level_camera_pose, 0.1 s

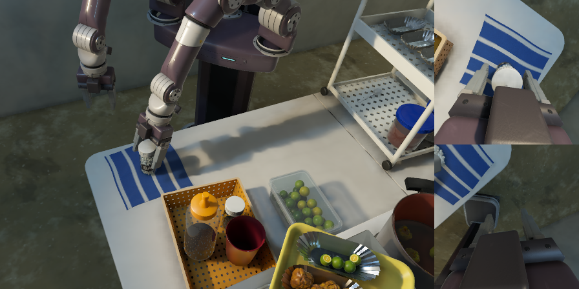R -276 782 842, 0 100 0, -100 0 -1, 60. L -123 835 695, -23 94 -24, -71 0 71, 76. Camera 907, 7 74 67, 100 -9 0
R431695461500600500400500499060 L469709424477594476429500571076

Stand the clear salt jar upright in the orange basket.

R431696461 L469711423476594476429500571076
